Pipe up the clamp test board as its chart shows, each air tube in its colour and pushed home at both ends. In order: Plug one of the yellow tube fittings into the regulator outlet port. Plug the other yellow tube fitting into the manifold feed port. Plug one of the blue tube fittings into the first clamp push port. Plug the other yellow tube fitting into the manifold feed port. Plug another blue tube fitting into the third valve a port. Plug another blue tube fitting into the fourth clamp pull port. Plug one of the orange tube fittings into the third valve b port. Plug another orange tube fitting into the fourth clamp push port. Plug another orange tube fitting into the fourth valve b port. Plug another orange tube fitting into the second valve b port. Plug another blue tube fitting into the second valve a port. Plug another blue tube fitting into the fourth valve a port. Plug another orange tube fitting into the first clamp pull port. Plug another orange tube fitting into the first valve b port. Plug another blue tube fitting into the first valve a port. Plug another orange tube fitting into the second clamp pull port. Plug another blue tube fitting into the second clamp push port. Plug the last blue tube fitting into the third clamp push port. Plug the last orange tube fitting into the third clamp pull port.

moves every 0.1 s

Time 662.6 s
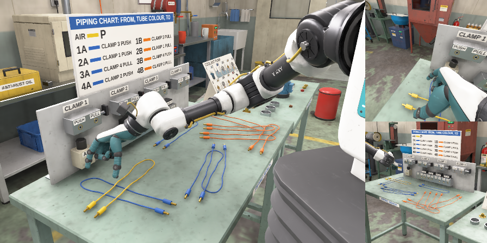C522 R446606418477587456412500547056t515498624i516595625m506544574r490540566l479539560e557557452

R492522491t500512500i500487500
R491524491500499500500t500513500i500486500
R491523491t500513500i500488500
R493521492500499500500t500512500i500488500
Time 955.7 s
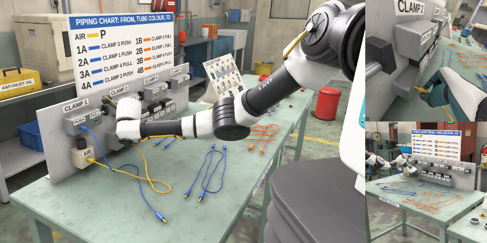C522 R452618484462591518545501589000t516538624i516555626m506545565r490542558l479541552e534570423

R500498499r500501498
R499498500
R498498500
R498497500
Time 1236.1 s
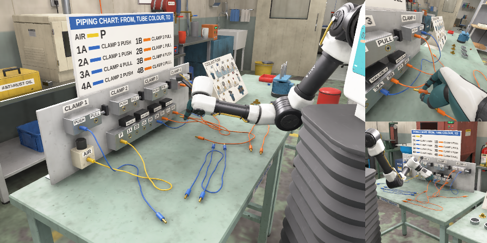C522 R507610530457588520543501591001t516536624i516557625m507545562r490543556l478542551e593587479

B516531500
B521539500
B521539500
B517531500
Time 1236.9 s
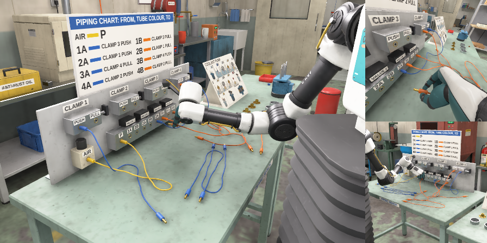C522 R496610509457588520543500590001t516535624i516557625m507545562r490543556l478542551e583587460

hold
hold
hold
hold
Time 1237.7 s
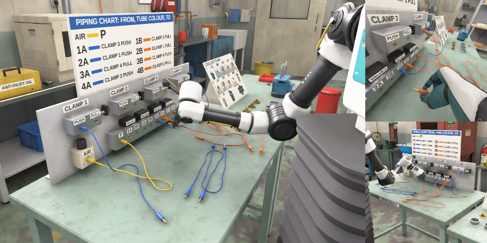C522 R496610510457588519543501590001t516535624i516557625m507545562r490543556l478542551e582587460

R500498499
R497501501500501500500
R492503505500503500500
R487506508500505500500
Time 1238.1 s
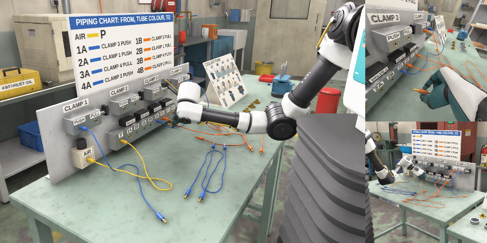C522 R495611511458588520544501590001t516535624i516557625m507545562r490543556l478542551e580586460

R482507510500507500500
R480508511500508501500
R480507511501507501500
R482506510501504500500
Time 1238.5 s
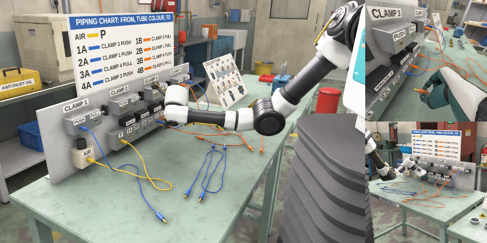C522 R486615516460588525553501585001t516536624i516557625m507545562r490543556l478542551e569581458

R485505508500502500500
R489503506
R492501504
R494500503
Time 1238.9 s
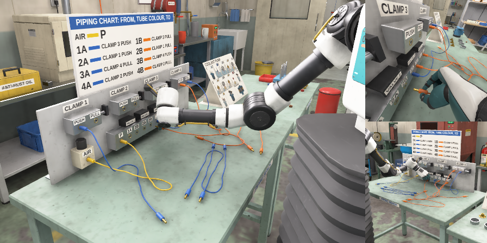C522 R481617519460588525555501584001t516536624i516557625m507545562r490543556l478542551e562576458

hold
R499498500
hold
hold
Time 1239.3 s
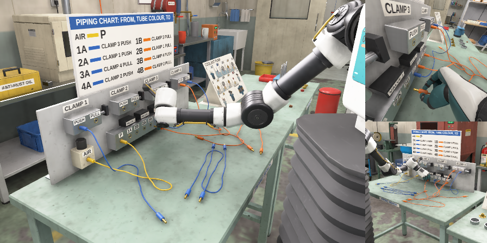C522 R479617520460588525555501584001t516536624i516557625m507545562r490543556l478542551e560575458

hold
hold
hold
R502498499
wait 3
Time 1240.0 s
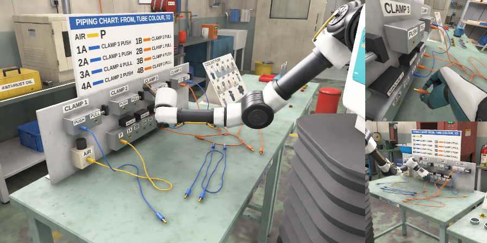C522 R480617520460588525555501584001t516536624i516557625m507545562r490543556l478542551e560575458

R498497501500502500500
R495497503500504499500
R493497503499504499500
R495498502499504499500
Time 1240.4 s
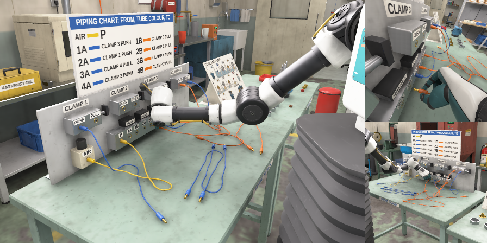C522 R478617521462589526558501581001t516536624i516557625m507545562r490543556l478542551e556572458

R496497502
R497497501
hold
hold
hold
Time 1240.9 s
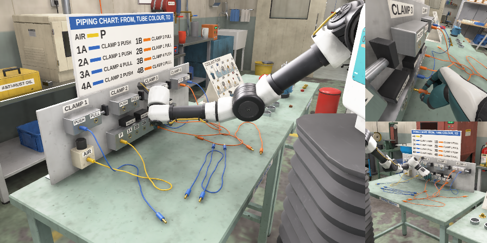C522 R476617522463589527560501580001t516536624i516557625m507545562r490543556l478542551e553569458

hold
R500497500
R499497500500499500500
R498497501
R498498501
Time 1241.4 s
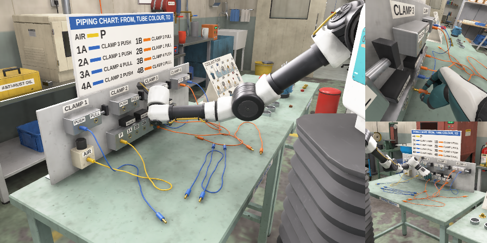C522 R476617522463589526559501581001t516536624i516557625m507545562r490543556l478542551e552569458

R498497501
R499497500
R500498500
hold
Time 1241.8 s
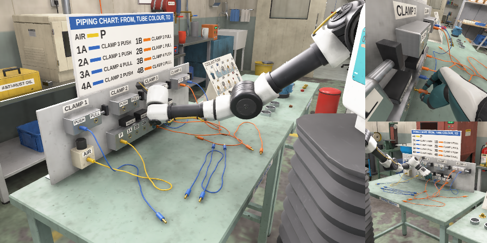C522 R475617523463589526559501581001t516536624i516557625m507545562r490543556l478542551e551567458

hold
hold
R500497499
hold
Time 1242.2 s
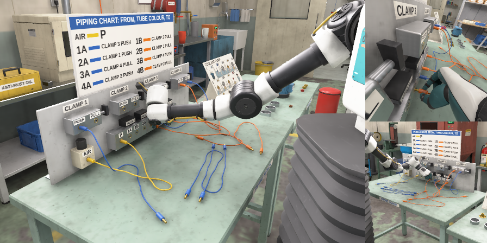C522 R474617523463589526559501581001t516536624i516557625m507545562r490543556l478542551e551567458

R499498500
R499498500t502511497
R498497500
R498497500
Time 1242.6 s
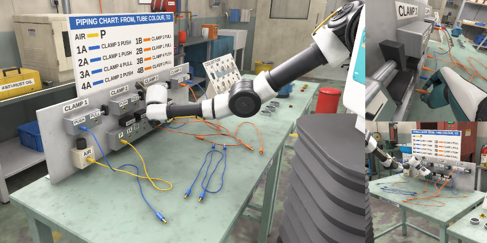C522 R474617523463589526559501581000t515536624i516558625m507545562r490543556l478542551e550566458

R499498500
hold
hold
R499498501t504514495i502484494
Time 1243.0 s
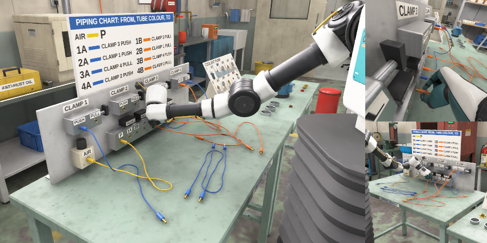C522 R474617524463589526559501581000t515536624i516558625m507545562r490543556l478542551e550565458

R498497501t504516495i503483494
R497497501
hold
R498497500
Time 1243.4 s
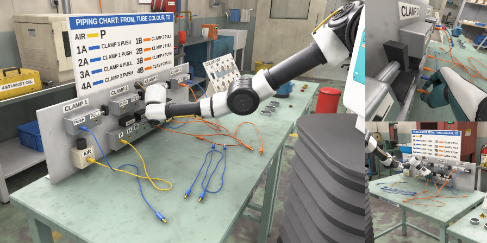C522 R473617524463589526559500581000t515537624i517558626m507545562r490543556l478542551e548564458

R497498500
hold
hold
hold
R499498500
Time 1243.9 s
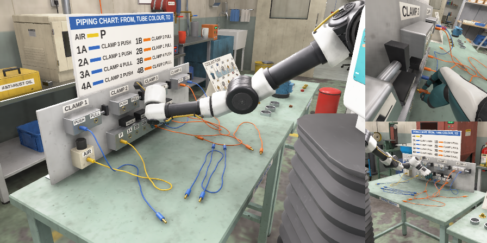C522 R473617524463589526559500581000t515537624i517558626m507545562r490543556l478542551e548563458

R500498499
R501498499
R502498498
hold
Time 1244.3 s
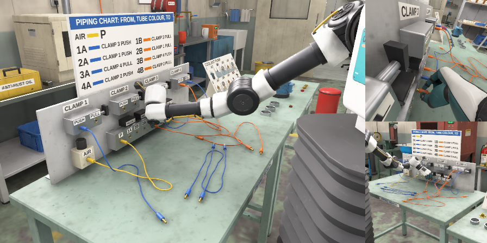C522 R473617524463589526559501581000t516537624i517558626m507545562r490543556l478542551e549565458

hold
hold
Rt502508498i500491497
Rt499500500i500499500
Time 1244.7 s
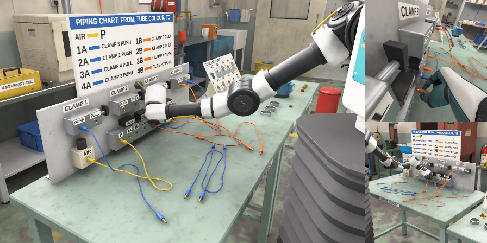C522 R473617524463589526559501581000t516537624i518558626m507545562r490543556l478542551e549565458

Rt500498500i500502500
Rt500496500i500504500
Rt500494499i499506499m500500502r500499502l500499501
Rt500495500m500499506r500496504l501497503
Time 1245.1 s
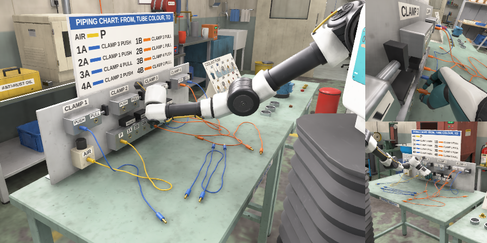C522 R473617524463589526559501581006t516532624i517562626m507545563r490543556l478542551e549565458

Rt499497500r500499505l500499504
Ri499500500m500499504r500499503l500499503
Rm500500502r500501505l500499505
Rm500500502
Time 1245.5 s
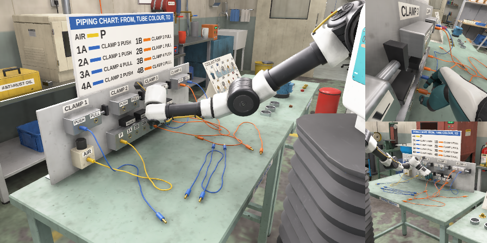C522 R473617524463589526559501581010t515529624i516565625m507544568r490541561l478539556e549565458

R503498498m500500502l501500504
R507497496m500500502r500500502l501500502
R509498494501501501500m500500502
R510498494m500500502r500499501
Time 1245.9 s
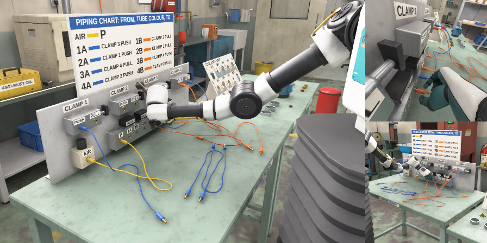C522 R475617523463589527559501581010t515529624i516564625m507544571r490541565l479539559e552568458

R508498494m499500502r500499501
R506498495500501500500m499500502
R504499497m500500502
R503498498m500500502
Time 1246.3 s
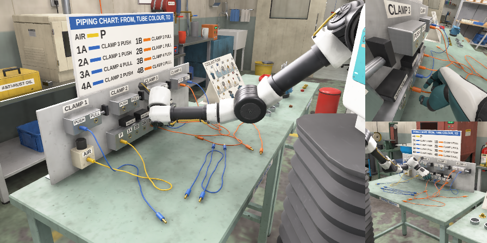C522 R477617521463589527560501580009t515529624i516564625m506543573r490540566l479539560e554571457

hold
hold
hold
R500498500t500505500i500495500
R499499501
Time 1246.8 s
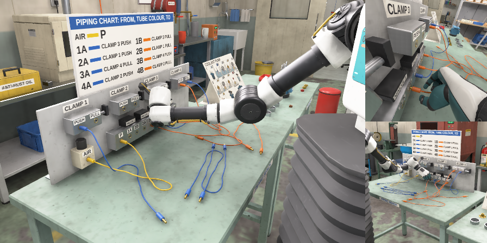C522 R477617521463589527560501580006t515531624i516562626m506543574r490540566l479539560e554571457

Ri500495500
Rt500504500i501495500
Rt500504500i501495500
Rt500504500i501495500
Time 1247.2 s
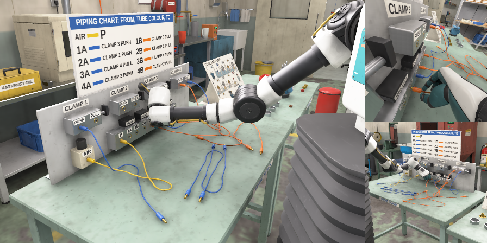C522 R477617521463589527560501580000t515536624i516556626m506543574r490540566l479539560e554570457

Rt500504500i500495500
Rt500504500i501495499
Rt500505500i501494499
Rt500506500i501493498
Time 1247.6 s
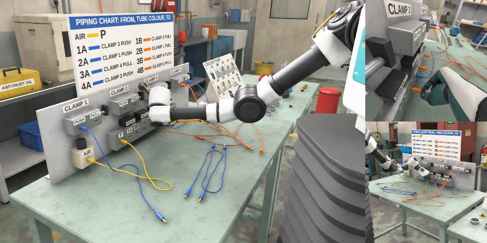C522 R477617521463589527560501580000t515539625i517554626m506543574r490540566l479539560e554570457

R500498499t500507499i501493498
R499498500t500505499i500496499
R498499500t501513495i502485495m500500498r500500499l500501499
R498499501t502523490i504474489m500500497r500500497l500500497
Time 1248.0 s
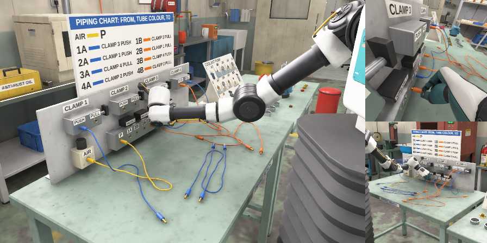C522 R477617521463589527560500580000t515540625i516554626m506544573r490540565l479539559e553570457

R497498501t504531485i507468484m500500497
R496498502m500500497r500500497l501500497
R495498502i506469484m500500497r500500497l501501497
R494497502m500500497
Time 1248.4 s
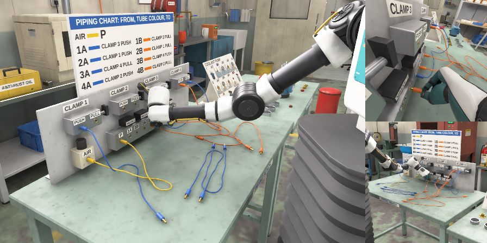C522 R476617522464589527561500580000t515540625i516553626m506544569r490540561l480540555e552568457

R493497503m500500497r500500497l500500498
R492497503m500500497r500500497l500500498
R491498504m500500497l500500498
R491498504m500500497r500501498l500501498
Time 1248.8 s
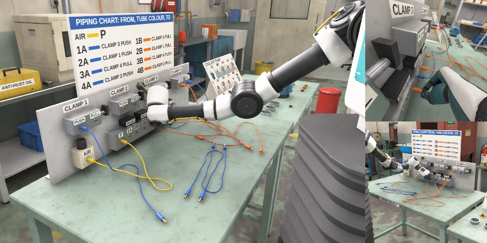C522 R475617522464589527560500580000t515540625i516553626m506544566r491540558l479540553e551567457

R491498503m500500497
R491497503m500501498r499501498
R491497503r499501499l500501499
Rm500501499
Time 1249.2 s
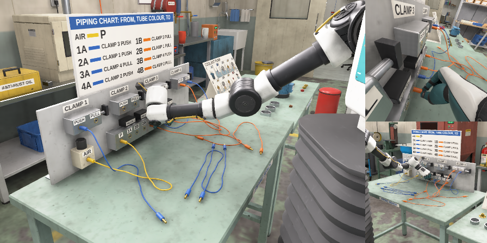C522 R475617523464589527561500579000t515540625i516553626m506545563r490541557l479541551e549565457

Rr500502499
Rl500501500
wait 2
R493497502
R494498501
R496498501
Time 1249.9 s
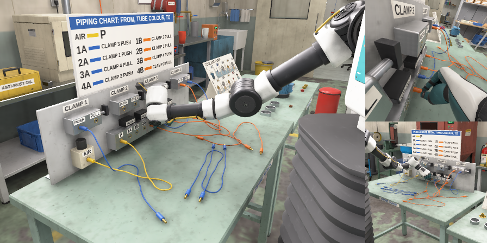C522 R475617522464589527561500580000t515540625i516553626m506545563r490543556l478542551e549566457

R498498500
R499498500
R500498499
R501499499
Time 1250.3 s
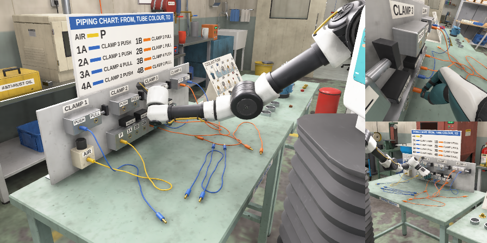C522 R475617522463589527560500580000t515540625i516553626m506545563r490543556l478542551e551568458

R502499498
R503499498
R503499498
R503499498
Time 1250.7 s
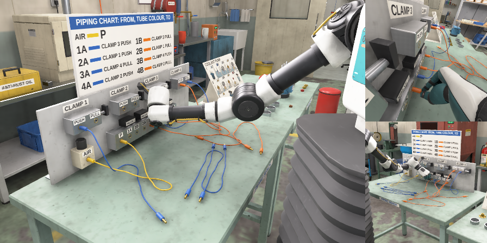C522 R476617522463589528560501580000t515540625i517553626m506545563r490543556l478542551e553569458

hold
hold
R502499498t503531485
Rt502521490i504479490m500499503r500499502l500499501
Rt500502497i500499498m500499506r500500504l501498505
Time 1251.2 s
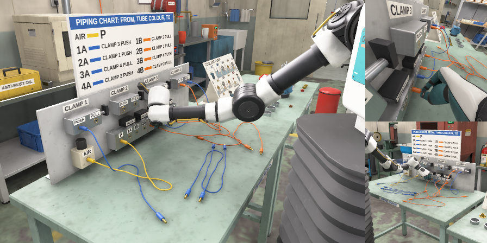C522 R476617522463589528560501580000t515539625i516553626m506544564r490542557l478542552e553569458

Rt500489499i498515500m500498508r500498507
Rt500487499i499515499l500499504
Rt500485500i499515499m500500502r500499503
Rt500494501i500505500m500500502r500500502l500500502
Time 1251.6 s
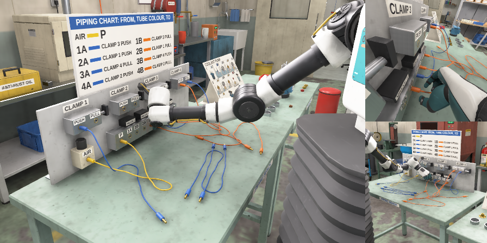C522 R476617522463589527560501580015t515526624i515568625m506543571r490541563l478540556e553570457

Rm500500502r500500502
Ri500498500m500500502l500500502
Rt500501500i500498500m500500502r500500502
R501496499m500501502r500499501
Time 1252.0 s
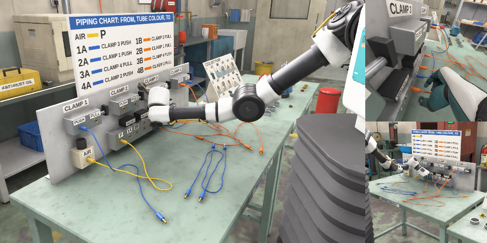C522 R476617522463589527560501580014t515526625i516568625m506543573r490541565l478540558e553569457

R502492498l501499501
R504487497
R508482495
R513479492
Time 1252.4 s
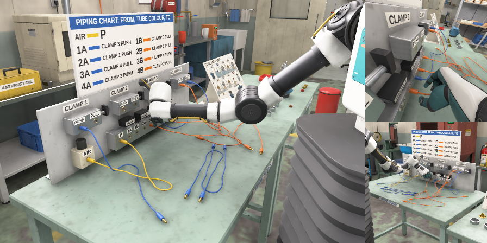C522 R478613521463589528560501580014t515527625i516567625m506544574r490540566l479539559e555571458

R517478490
R518479489
R512486492
hold
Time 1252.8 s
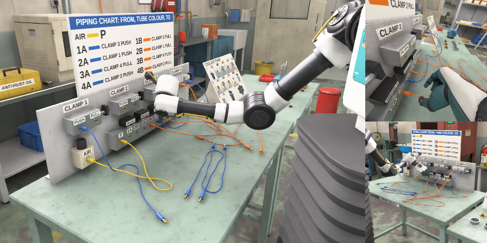C522 R484606517463589527560501580014t515527625i516567625m506544574r490540566l479539559e562576458

R501498499
hold
hold
B502504502
